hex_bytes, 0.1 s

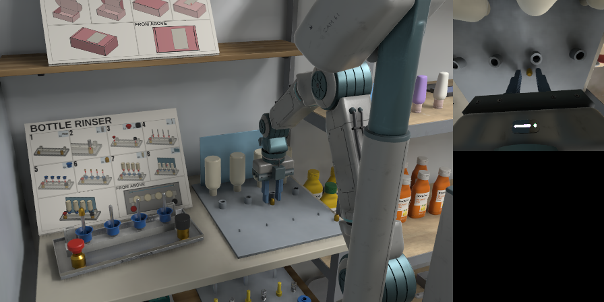R 132 602 1109, 0 100 1, 93 0 36, 30. Base. Camera 633, 0 38 93, 100 0 0

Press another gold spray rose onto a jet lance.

80580281D800800800BA3800800800
